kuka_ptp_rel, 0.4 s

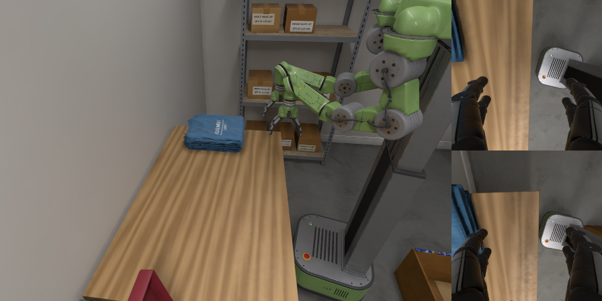R joints 4 -26 81 46 135 127 -62, 473 -223 173, 0 0 -100, -97 -23 0, 126, tips 19 -73 147, 18 73 147, -18 73 147, -18 -73 147. L joints -38 -23 80 44 45 -127 96, 400 -49 177, 0 0 -100, -97 -22 0, 126, tips 19 73 146, 18 -73 146, -18 -73 147, -18 73 146. Torso joints 831. Base. Camera 299 1089 868, 28 -76 -59, -94 -35 0

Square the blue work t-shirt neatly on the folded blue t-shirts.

END
